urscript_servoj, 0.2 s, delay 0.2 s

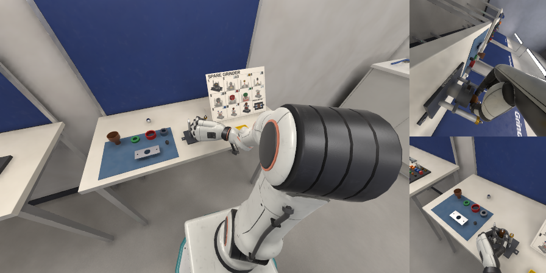R joints 24 -2 142 -56 -81 -20, 587 29 101, 97 10 -21, -11 99 0, 11, tips 21 43 176, 22 87 177, 9 64 89, -14 61 79, -32 60 72. Torso joints 364. Camera 19 136 592, 68 -17 -72, -25 -97 0
servoj([0.4136, -0.0302, 2.4700, -0.9720, -1.4081, -0.3414])
rq_move(234)
set_thumb([0.021, 0.043, 0.176])
set_index([0.022, 0.087, 0.177])
set_middle([0.009, 0.064, 0.089])
set_ring([-0.014, 0.061, 0.079])
set_little([-0.032, 0.060, 0.072])
set_torso([0.364])

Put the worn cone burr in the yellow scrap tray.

servoj([0.4132, -0.0361, 2.4672, -0.9743, -1.4079, -0.3342])
rq_move(255)
set_thumb([0.023, 0.067, 0.169])
set_index([0.025, 0.067, 0.170])
set_middle([0.009, 0.065, 0.089])
set_ring([-0.015, 0.061, 0.078])
set_little([-0.030, 0.060, 0.073])
